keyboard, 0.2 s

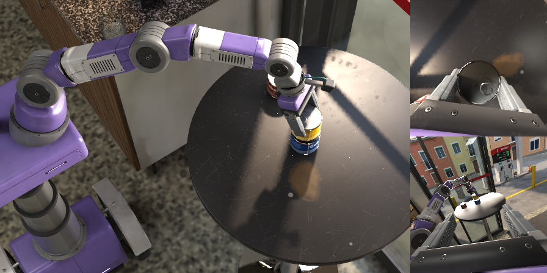R -535 1260 595, 96 7 26, 25 10 -96, 94. L 178 1468 879, 31 94 -16, -47 0 -88, 73. Camera 1585, -4 87 49, 100 5 0

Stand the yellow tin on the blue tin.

L> d2 f5 s2 x10
